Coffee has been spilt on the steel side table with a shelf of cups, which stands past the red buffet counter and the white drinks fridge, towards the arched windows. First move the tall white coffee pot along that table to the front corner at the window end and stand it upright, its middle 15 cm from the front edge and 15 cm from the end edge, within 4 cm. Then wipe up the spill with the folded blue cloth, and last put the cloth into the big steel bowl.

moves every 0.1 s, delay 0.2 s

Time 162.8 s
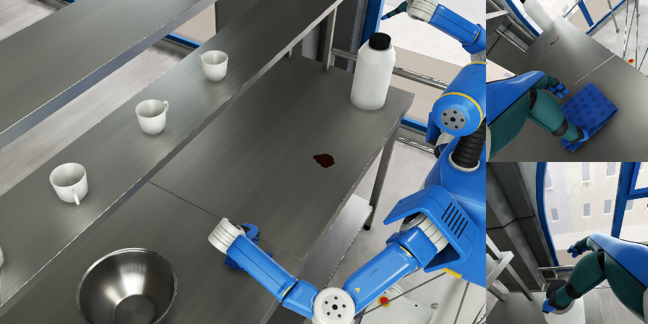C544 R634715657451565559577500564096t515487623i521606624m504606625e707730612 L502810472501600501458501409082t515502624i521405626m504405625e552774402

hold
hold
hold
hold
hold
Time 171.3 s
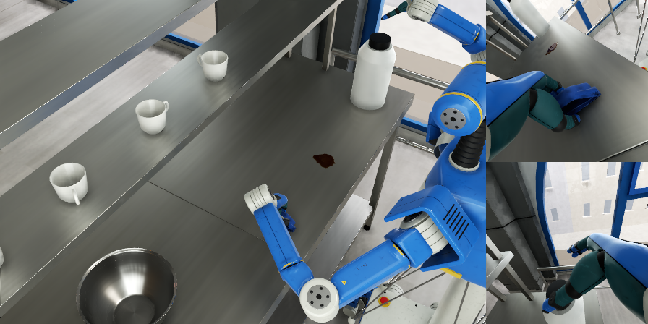C544 R634715658451565559577500564096t515487623i521606624m504606625e707730612 L526816506500600499454499411028t516474624i521432625m504430625e547784415

Lt502474491
Lt502472490i499520494m500511497
Lt502471490
Lt502471489i499521493
hold
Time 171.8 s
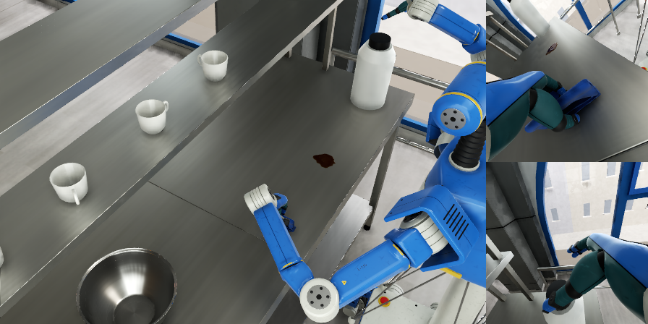C544 R634715658451565559577500564096t515487623i521606624m504606625e707730612 L526816506500600499454499411026t516473624i521433625m504431625e547784415

hold
hold
hold
hold
L501498500
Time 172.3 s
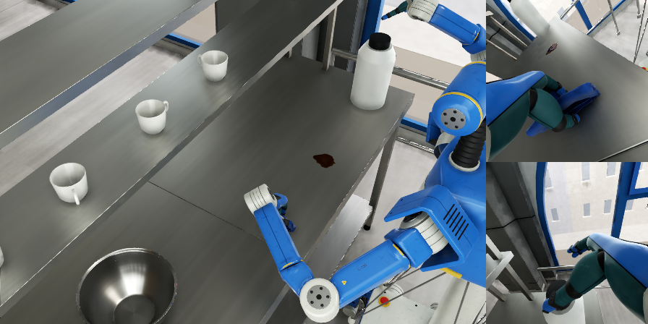C544 R634715658451565559577500564096t515487623i521606624m504606625e707730612 L526816506500600499454499411026t515473624i521433625m504431625e547784415

L502497500
L503495501501501500500
L503494503
L505494506
L507494509
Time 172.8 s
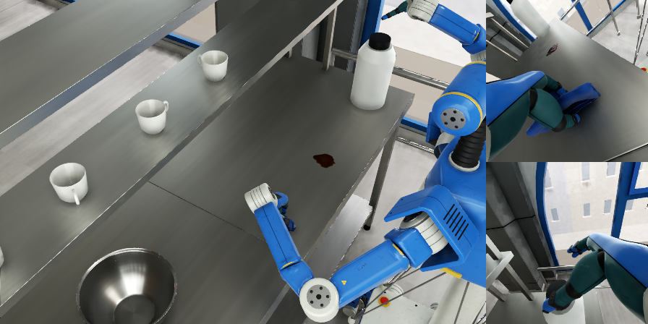C544 R634715658451565559577500564096t515487623i521606624m504606625e707730612 L526815507500600500453500412026t515473624i521433625m504431625e547784415

L510493513
L512493518
L515494522
L518494527
L522495531t501471490m501511496
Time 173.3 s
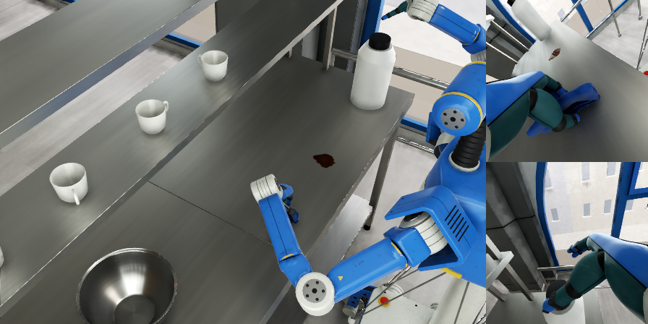C544 R634715658451565559577500564096t515487623i521606624m504606625e707730612 L531812514500600500453500412026t515473624i521433625m504431625e545784420

L525496535
L527497538
L527498539501501500500
L527499540
L526500538
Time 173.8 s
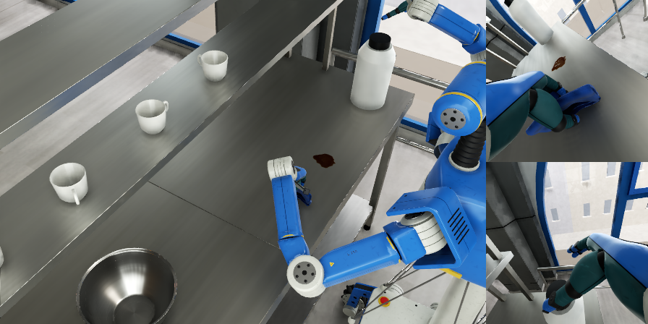C544 R634715658451565559577500564096t515487623i521606624m504606625e707730612 L544811533500600500453500412026t514474624i521433625m504431625e541786434

L525501535
L524502533
L520502529
L517502525
L514502519
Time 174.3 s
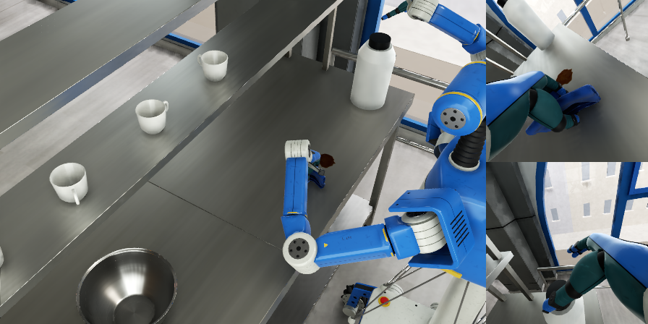C544 R634715658451565559577500564096t515487623i521606624m504606625e707730612 L558812553500600500452500412026t514474624i521433625m504431625e540788454

L512501515
L510501512
L507501509
L505500505
L503500503
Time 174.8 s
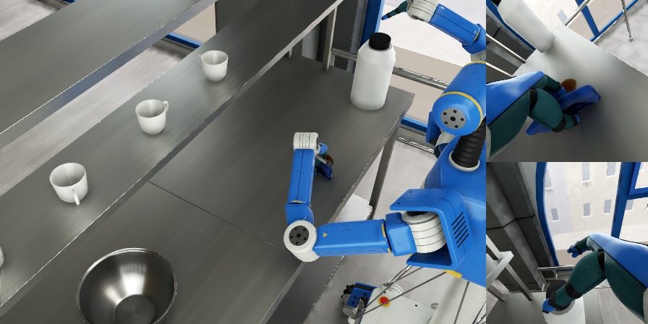C544 R634715658451565559577500564096t515487623i521606624m504606625e707730612 L564814563500600500452500412026t514474624i521433625m504431625e542788464

L501499501500501500500
L501499499
hold
hold
Lt504471489i499520493
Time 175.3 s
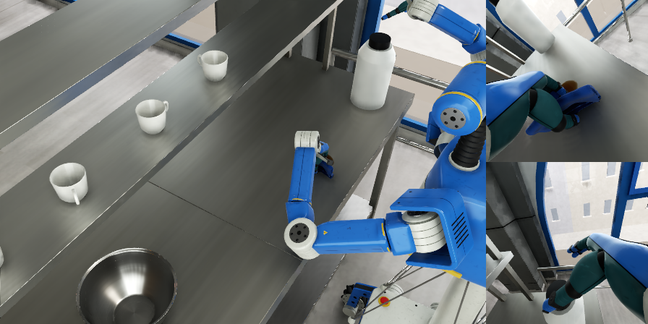C544 R634715658451565559577500564096t515487623i521606624m504606625e707730612 L565814565500600500452500413026t514474624i521433625m504431625e543788467

hold
L500498498
hold
L500499498
hold
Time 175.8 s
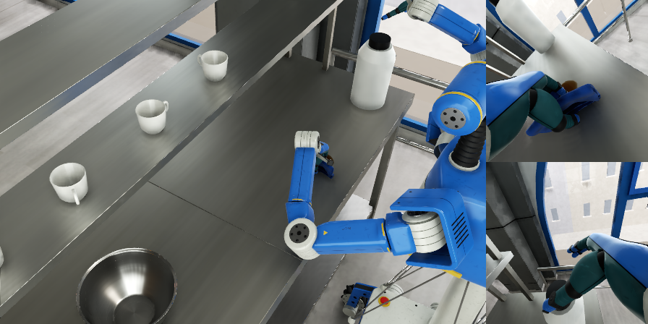C544 R634715658451565559577500564096t515487623i521606624m504606625e707730612 L565814565500600500452500412026t515473624i521433625m504431625e543788466

hold
hold
L500500499
L500503499500499500500
L501505500
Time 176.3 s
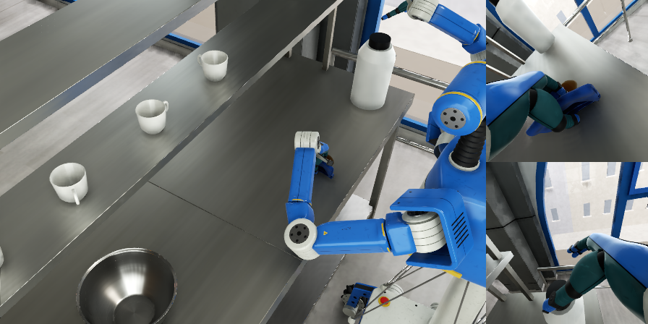C544 R634715658451565559577500564096t515487623i521606624m504606625e707730612 L565815565500600500452500412026t515473624i521433625m504431625e543789466

L501506500
L501505500
L501504500
L502503502
L502502503
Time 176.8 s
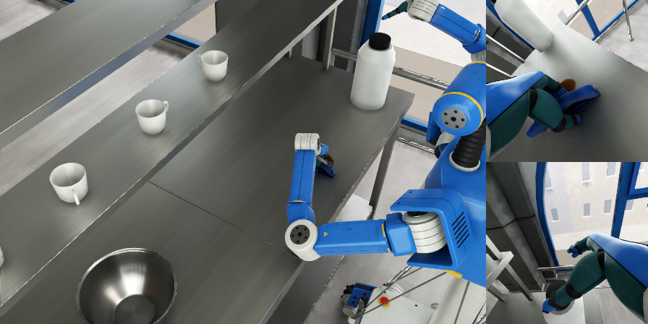C544 R634715657451564559577500564096t515487623i521606624m504606625e707730612 L565817565500600501452501412026t515474624i521433625m504431625e543790466

L503502505
L504502505
L504501505
L504501505
L504501506
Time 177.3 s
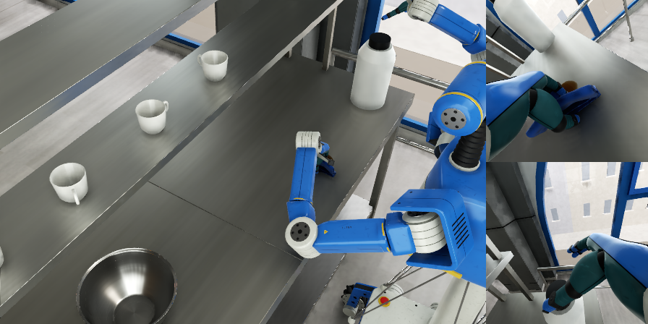C544 R634715658451565559577500564096t515487623i521606624m504606625e707730612 L567817567500600500452500412026t515474624i521434625m504431625e543789468

L504502506
L504502507
L505501507
L505501508
L505501508
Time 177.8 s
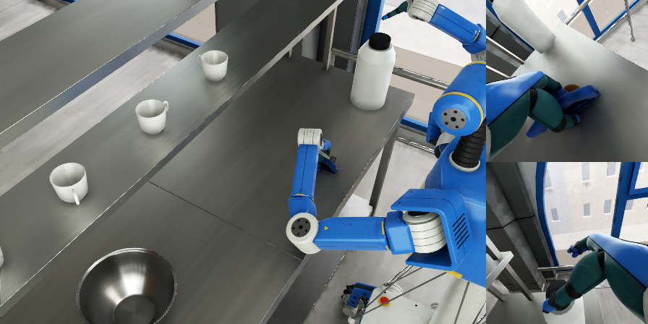C544 R634715657451564559577500564096t515487623i521606624m504606625e707730612 L568817571500600500452500412026t515474624i521434625m504431625e544789472

L506502508
L506501509
L506501509
L505501509t502471490
L506501509
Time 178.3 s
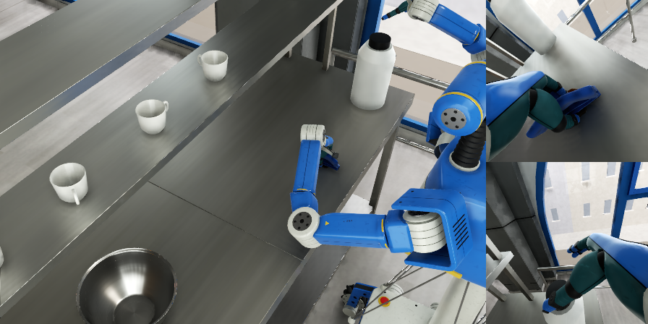C544 R634715657451564559577500564096t515487623i521606624m504606625e707730612 L571817576500600500452500412026t515474624i521434625m504431625e546788477

L506502509
L506501509
L506501509
L506502509
L506502509
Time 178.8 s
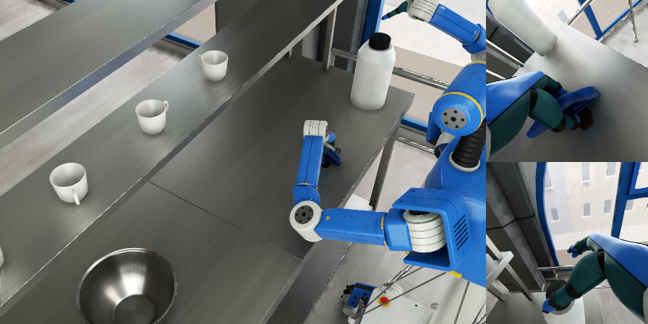C544 R634715658451564559577500564096t515487623i521606624m504606625e707730612 L574817581500600500452500412026t515474624i521434625m504431625e548788482

L506501510
L506501510
L506501509
L506502508
L506501509
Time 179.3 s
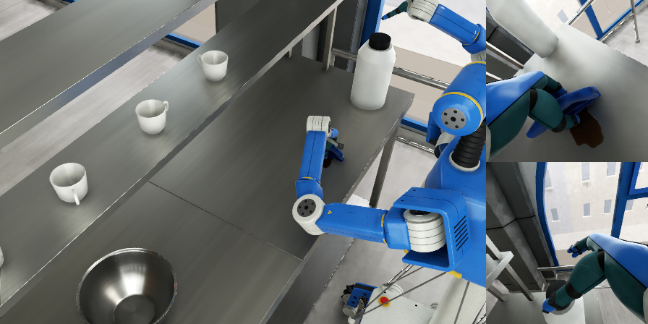C544 R634715658451565559577500564096t515487623i521606624m504606625e707730612 L577817587500600500452500412026t515474624i521434625m504431625e550787487

L505501509500500500500
L505501508
L505501507
L505501507
L505502507
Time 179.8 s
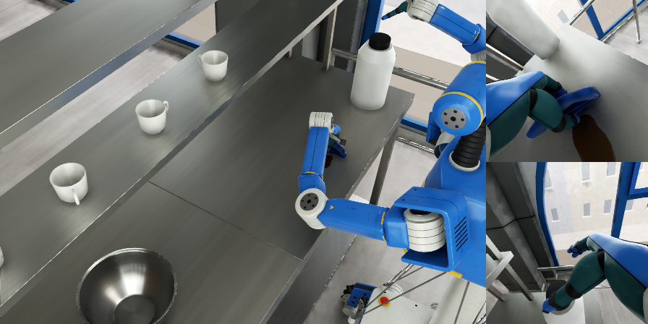C544 R634715658451565559577500564096t515487623i521606624m504606625e707730612 L580817591500600500452500412026t515474624i521434625m504431625e552786492

L505501507
L504501506
L504502506
L504502505
L503501504
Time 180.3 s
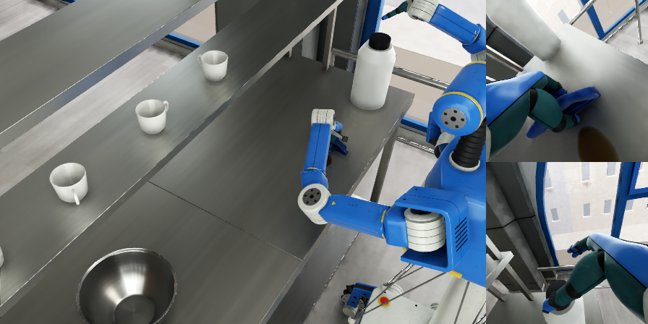C544 R634715658451565559577500564096t515487623i521606624m504606625e707730612 L582817595500600500452500412026t515474624i521434625m504431625e555785496

L503501504
L503501503
hold
hold
hold
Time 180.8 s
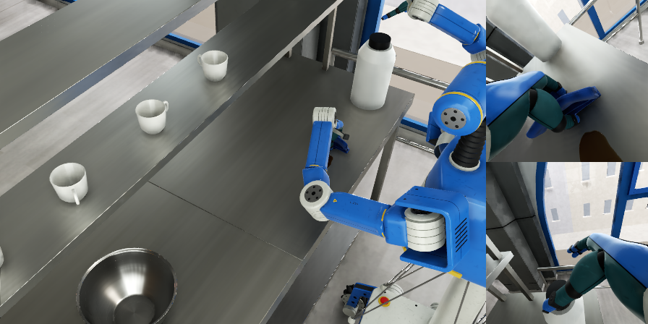C544 R634715658451565559577500564096t515487623i521606624m504606625e707730612 L583817598500600500452500412026t515474624i521434625m504431625e556784498

L499502500
L495502502
L491503503
L488503503
L486503501
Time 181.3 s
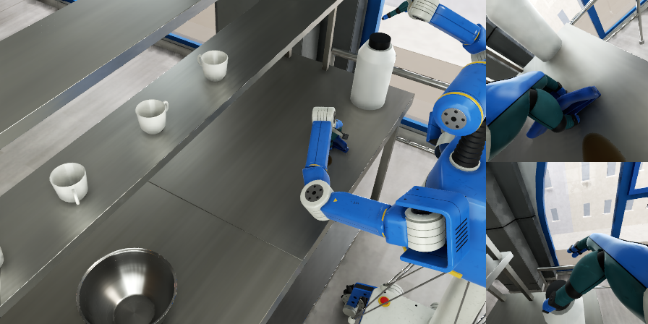C544 R634715657451564559577500564096t515487623i521606624m504606625e707730612 L582817598500600500452500412026t515474624i521434625m504431625e556784498

L485503499
L486503497
L489503496
L492503494
L494504493
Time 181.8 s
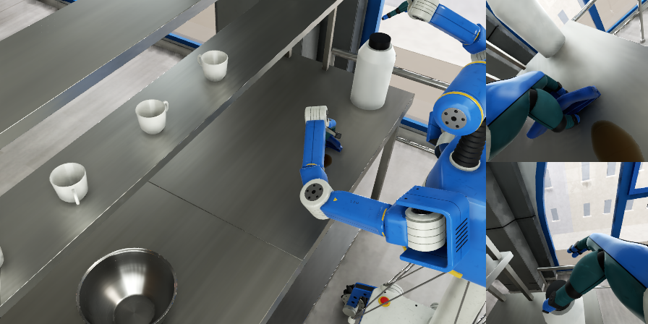C544 R634715658451564559577500564096t515487623i521606624m504606625e707730612 L576817599501600500452500412026t515474624i521433625m504431625e556783498

L495504492
L495504491
L495504491
L495504490
L494504489
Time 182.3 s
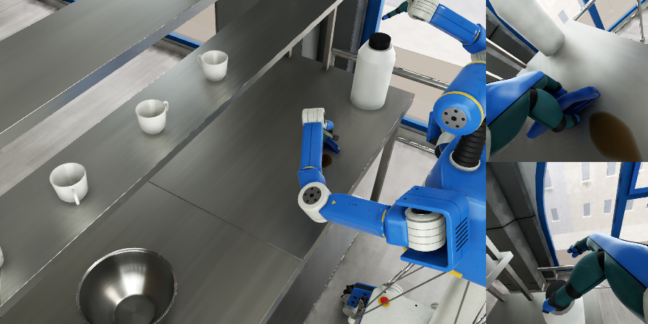C544 R634715658451564559577500564096t515487623i521606624m504606625e706730612 L574817596500600501452501412026t515474624i521433625m504431625e554783496

L494504489
L494504489
L494504488
L493504488
L493503488
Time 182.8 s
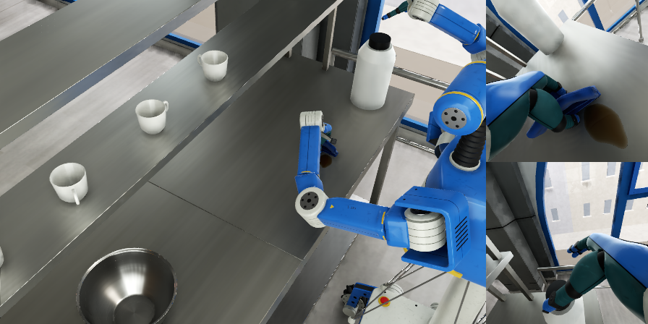C544 R634715658451564559577500564096t515487623i521606624m504606625e706730612 L572817592500600501452501412026t515474624i521433625m504431625e552785492

L494504488
L494504487
L493504487i500520493m500512495
L493503487
L493504487
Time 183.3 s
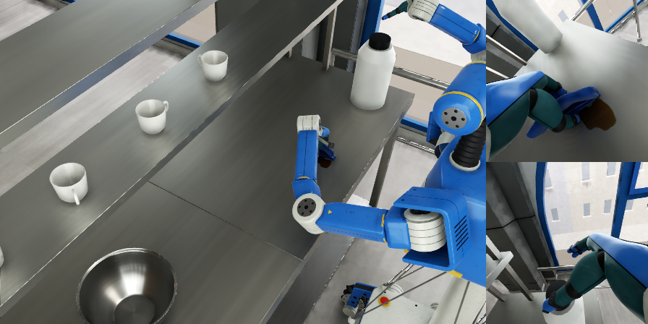C544 R634715658451564559577500564096t515487623i521606624m504606625e706730612 L569817587500600501452501412026t515474624i521433625m504431625e550786487

L494504487
L493504486
L493504486
L493504487
L493504487
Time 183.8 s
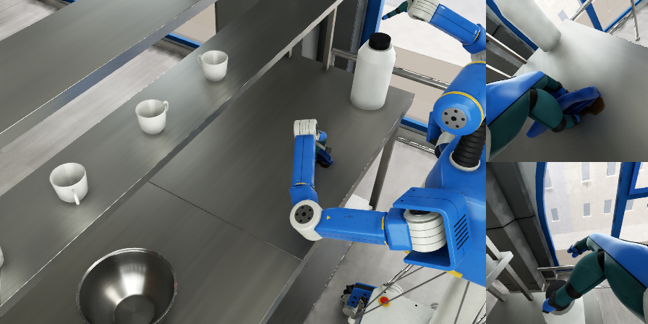C544 R634715658451564559577500564096t515487623i521606624m504606625e706730612 L566817581500600501452501412026t515474624i522433625m504431625e547787482

L493504487
L494504487
L494504487
L493504487
L493504487
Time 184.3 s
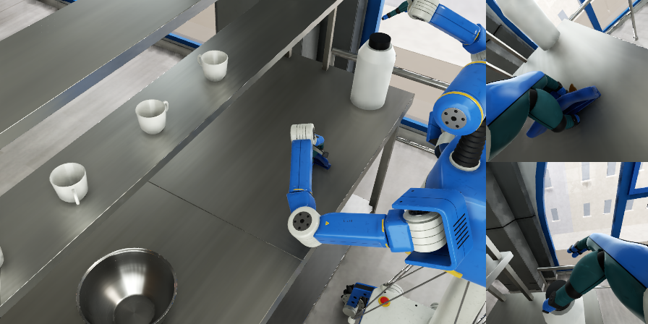C544 R634715658451565559577500564096t515487623i521606624m504606625e706730612 L563817576500600501452501412026t515474624i522433625m504431625e546788477

L494504488
L495504488
L494504488
L494504489
L495504489
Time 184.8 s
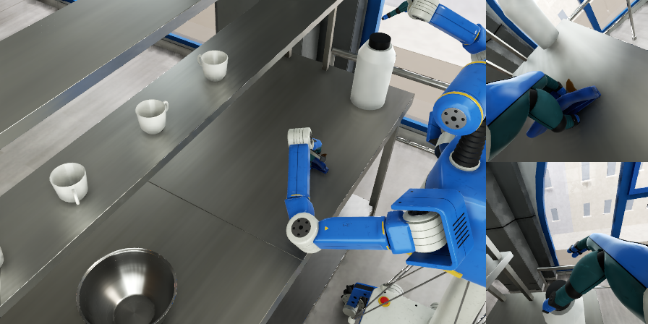C544 R634715658451565559577500564096t515487623i521606624m504606625e707730612 L560817571500600501452501412026t515474624i522433625m504431625e544789472

L495504490
L495504490
L495504491
L496504491
L496504491
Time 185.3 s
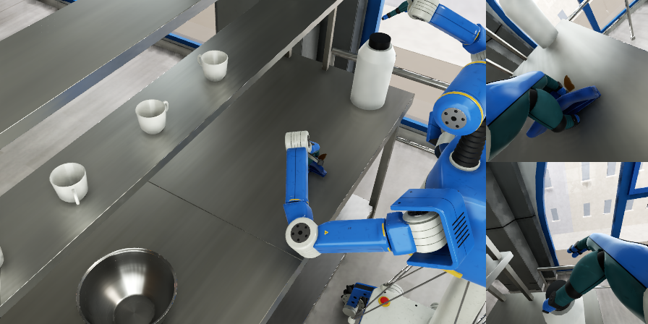C544 R634715658451565559577500564096t515487623i521606624m504606625e707730612 L558817567500600501452501412026t515474624i522433625m504431625e543790468

L496504492
L497504494
hold
hold
hold
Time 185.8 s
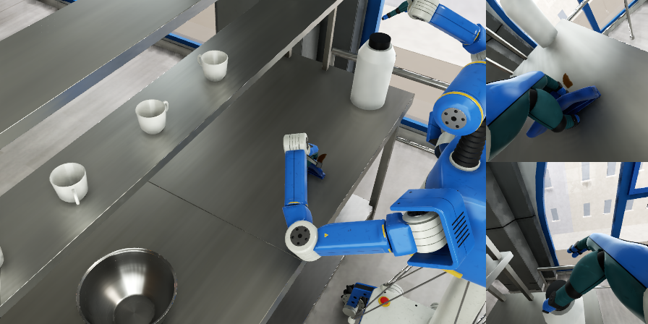C544 R634715658451565559577500564096t515487623i521606624m504606625e707730612 L557817565500600501452501412026t515474624i522433625m504431625e543790465

L497503498
L494503500
L492503504
L492503507
L492503510
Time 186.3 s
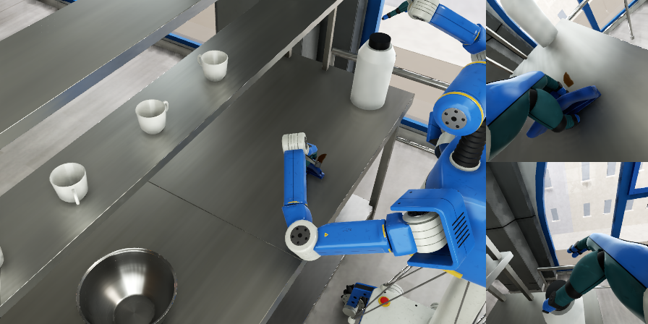C544 R634715657451564559577500564096t515487623i521606624m504606625e707730612 L555817565500600500452500412026t515474624i522434625m504432625e543790466

L493502511
L495502510
L498503508
L500502506
L502502505
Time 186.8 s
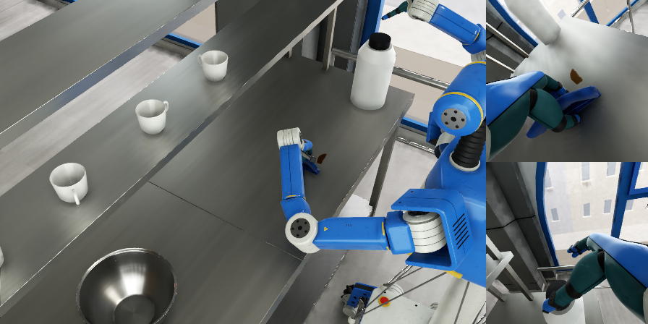C544 R634715658451565559577500564096t515487623i521606624m504606625e707730612 L552817571501600500452500412026t515474624i522434625m504432624e543788471

L503502505
L504503506
L504502507
L505502507
L505502508
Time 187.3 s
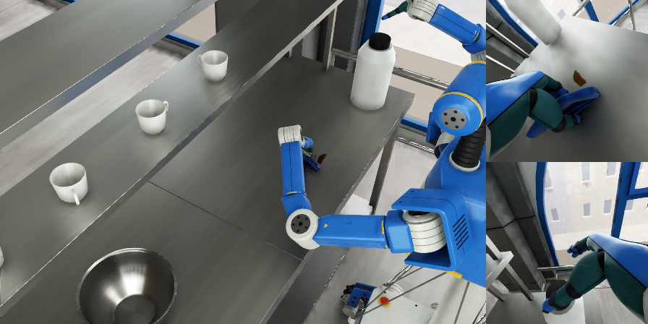C544 R634715657451564559577500564096t515487623i521606624m504606625e707730612 L553817574500600500452500412026t515474624i522434625m504432624e544787474

L505502508
L505502508
L506502508
L506502509
L506502509
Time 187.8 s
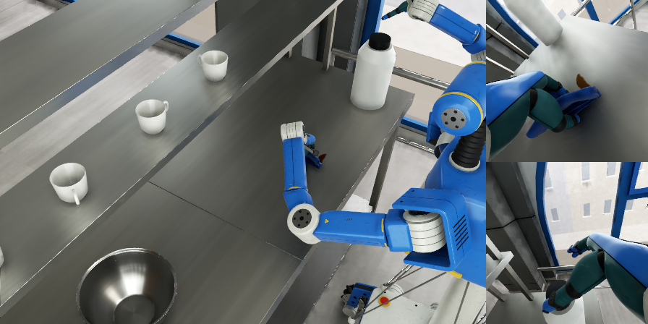C544 R634715658451565559577500564096t515487623i521606624m504606625e707730612 L556817578500600500452500412026t515474624i522434625m504432624e546786478

L506502510
L506502510
L506502510
L506502510
L506502510
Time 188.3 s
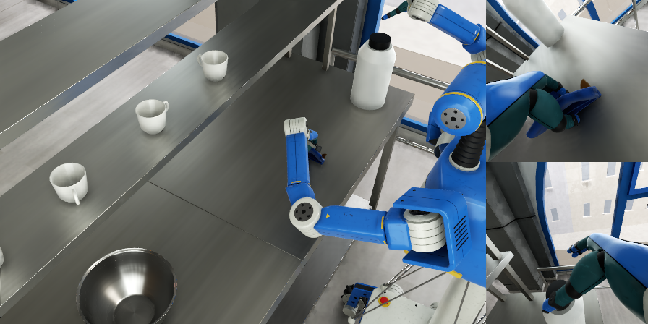C544 R634715658451565559577500564096t515487623i521606624m504606625e707730612 L559817584500600500452500412026t515474624i522434625m504432624e547785483

L506502510
L507502510t504471490
L506502510
L506502509
L506502509
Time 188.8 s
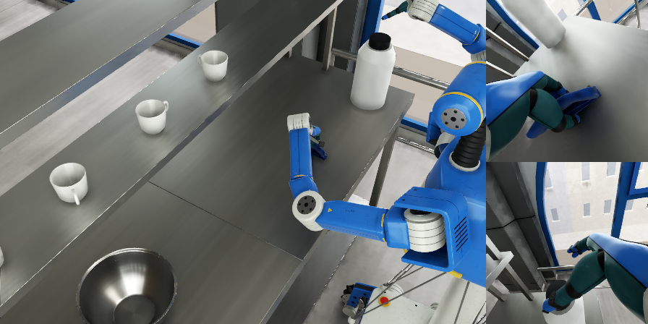C544 R634715658451564559577500564096t515487623i521606624m504606625e707730612 L562817589500600500452500412026t515474624i522434625m504432624e550784489

L506502509
L506502510
L506502509
L506502508
L505502508
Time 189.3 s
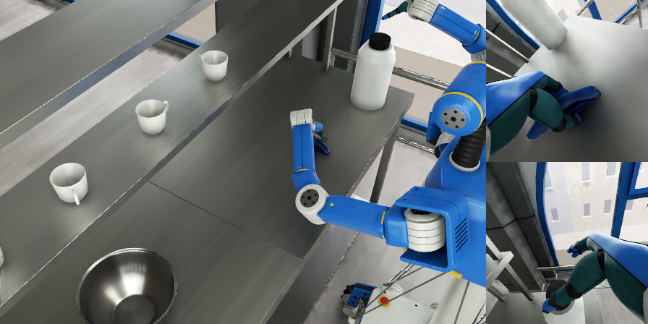C544 R634715657451564559577500564096t515487623i521606624m504606625e707730612 L565817595500600500452500412026t516474624i522434625m504432624e553783494

L505502508
L505502508
L504502507
L504502506t501471490m501510496
L504502506
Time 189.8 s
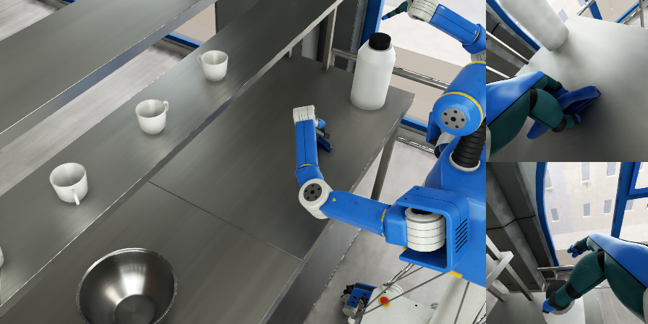C544 R634715657451564559577500564096t515487623i521606624m504606625e707730612 L567817599500600500452500412026t516474624i522434625m504432624e555782498

L503502505
L503502504
L503502503
hold
hold
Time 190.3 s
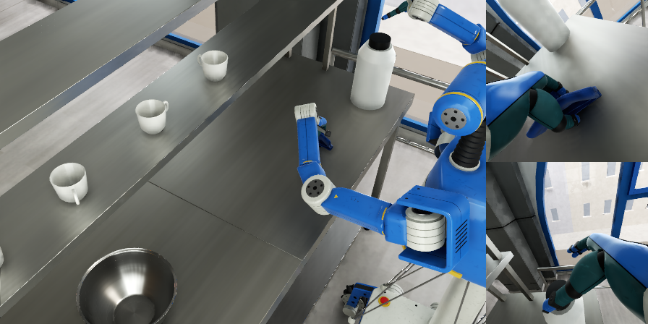C544 R634715657451564559577500564096t515487623i521606624m504606625e707730612 L569817602500600500452500412026t515474624i522434625m505432624e557780501

hold
L499494498500498500500
L498488496500496500500
L497483492501495500500
L497482488501495500500
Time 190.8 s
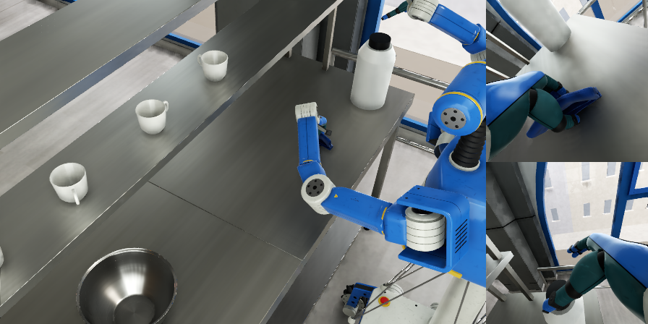C544 R634715658451565559577500564096t515487623i521606624m504606625e707730612 L568815602500600500454500411026t515474624i522434625m505432624e557780501

L494482485501494500500
L492482483501493500500
L491483480500493500500t503471490
L490484478500493500500
L489483476500492500500
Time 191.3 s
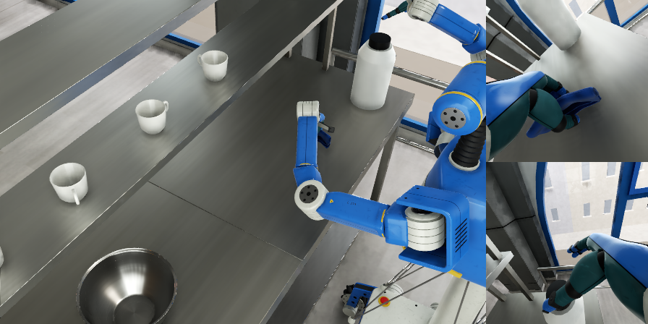C544 R634715658451565559577500564096t515487623i521606624m504606625e707730612 L565806595500600501465501406026t515474624i522434625m505432624e552779494

L487483473500491500500
L486484471500491500500
L486484470501490500500
L485484469501490500500
L483485468500490500500
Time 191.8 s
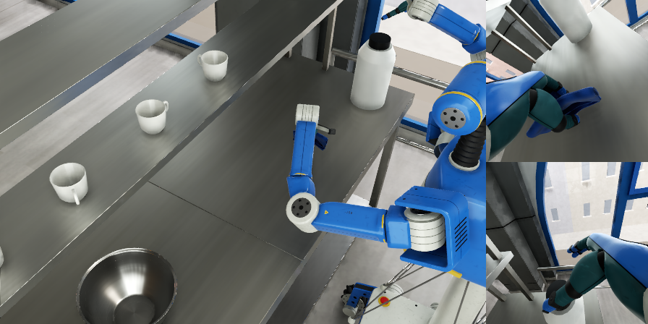C544 R634715658451565559577500564096t515487623i521606624m504606625e707730612 L558798582499600502480502402026t515474624i522434625m505432624e544779482

L483486467500489500500
L482487465500489500500
L480487463500488500500
L481488463500488500500
L480487461500488500500
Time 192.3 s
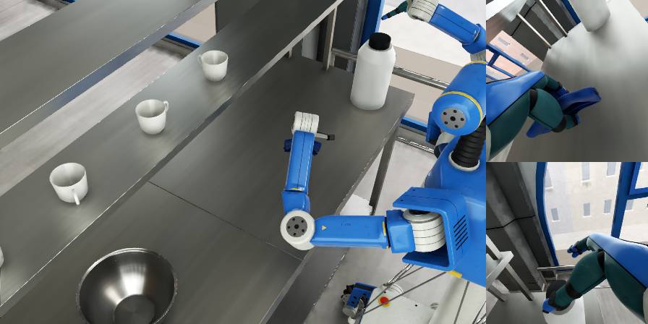C544 R634715658451565559577500564096t515487623i521606624m504606625e707730612 L548791564499600503501503400026t515474624i522434625m505432624e539779466

L479487461500488500500t504471490
L478489461500487501500
L478490460500487501500
L478489459501487500500e502494463
L477489458501487500500e503491463
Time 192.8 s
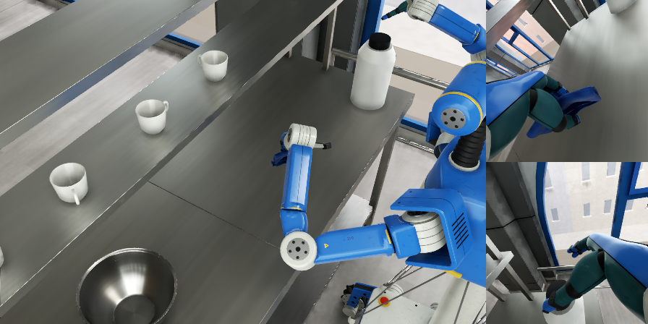C544 R634715658451565559577500564096t515487623i521606624m504606625e707730612 L536785544497600503525504403026t516474624i522434625m505432624e537777448

L476490458500487500500e505493465
L476491459500487500500
L476491460500487500500
L476491460500487500500
L476491461500487501500
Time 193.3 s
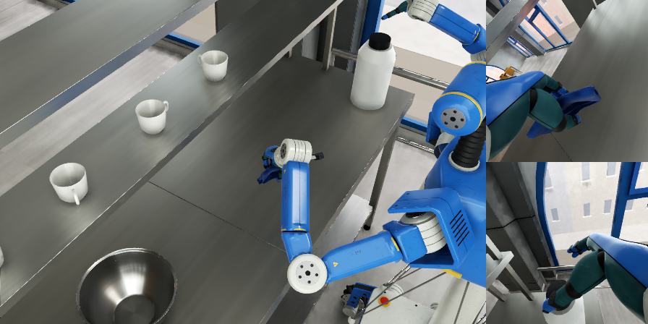C544 R634715658451565559577500564096t515487623i521606624m504606625e707730612 L522781522496600504548505412026t516474624i522434625m505432624e539774428

L476492462501488501500
L477493463501488500500
L476494462500488500500
L477494464500488501500
L477494466500488501500
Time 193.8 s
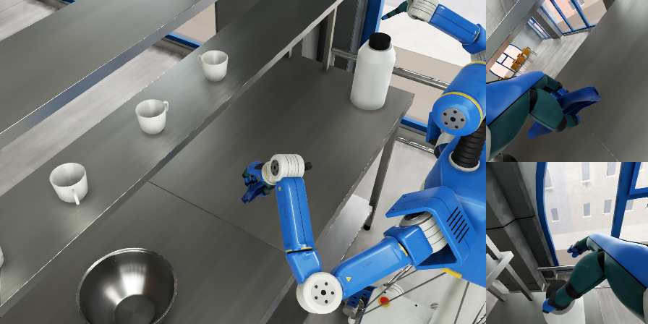C544 R634715658451565559577500564096t515487623i521606624m504606625e707730612 L509777502495600504567506426026t516474624i522434625m505432624e544771412

L478494467500489500500
L478494468501489500500
L478495469501489501500
L479495470500490501500
L480496471500490500500
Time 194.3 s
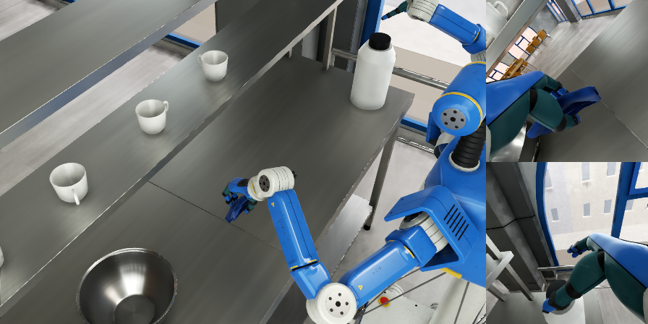C544 R634715658451565559577500564096t515487623i521606624m504606625e707730612 L496774484494600504581508442026t516474624i522434625m505432624e550767402

L481496473500491500500
L482496476500491501500
L484497478500492501500
L485497479500493500500
L485497480500493500500
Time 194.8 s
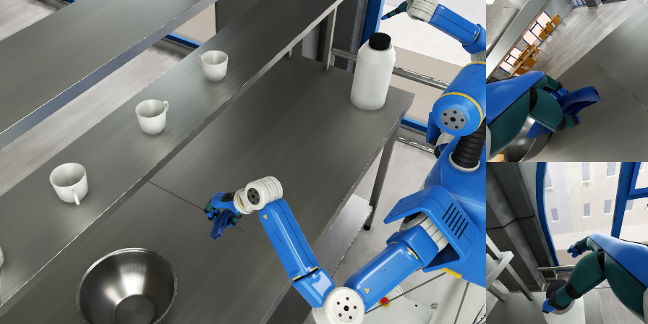C544 R634715657451565559577500564096t515487623i521606624m504606625e707730612 L485773470493600504590508457026t516474624i522434625m505432624e553765398

L486497482500493501500
L488498484500494501500
L489498485500495500500
L491498487500496500500
L495498492500497501500
